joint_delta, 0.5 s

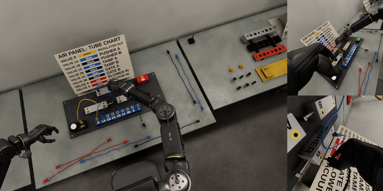R joints 71 21 -99 53 99 -12 -74, 719 -95 104, 69 -12 -71, 17 98 0, 4, tips 12 27 105, 14 50 106, 6 37 54, -8 36 48, -18 34 44. L joints 75 76 -58 117 112 -67 13, 433 219 379, -24 -35 -91, -82 57 0, 14, tips 12 -21 105, 13 -58 105, 5 -37 62, -8 -34 55, -18 -33 50. Torso joints 848. Base. Camera 186 -123 1220, 33 -11 -94, -34 -94 -1

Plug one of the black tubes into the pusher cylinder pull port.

R438506612483569479356496t501510498i501491497m500500500r500500500l500500500 Lt500500500i500500500r500500500l500500500
